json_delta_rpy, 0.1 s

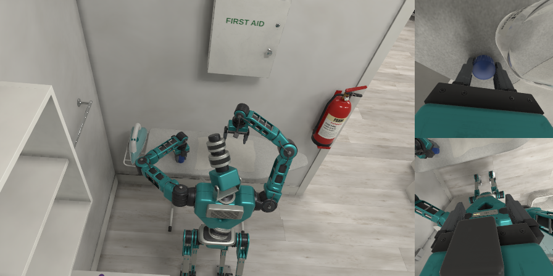R 285 -31 1340, 1 1 -100, -1 -100 -1, 94. L 471 251 900, -1 0 -100, 48 -88 0, 46. Camera -799 196 2576, 66 -5 -75, 2 -100 9

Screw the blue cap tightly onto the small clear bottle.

{"right": {"position": {"x": 11.7, "y": -6.8, "z": -13.1}, "rotation": {"roll": 1.5, "pitch": -1.1, "yaw": -1.7}}, "left": {"position": {"x": 1.2, "y": 0.0, "z": 14.8}, "grip": 0.38}}
